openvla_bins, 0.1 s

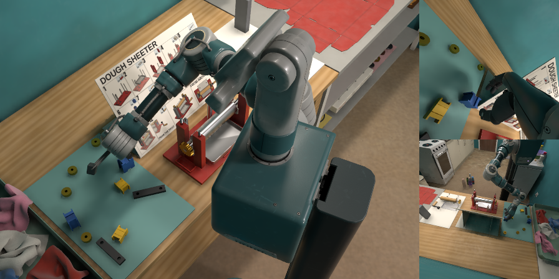R -265 31 1383, 25 38 89, -67 -59 44, 47, tips 15 16 124, 23 78 125, 6 78 126, -10 40 66, -21 39 59. Base. Camera 1220, 0 -60 -80

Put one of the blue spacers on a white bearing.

128 131 131 128 128 128 125 128 128 128 128 128 128 128 128 128 128 128 128 128 128 128 128 128 128
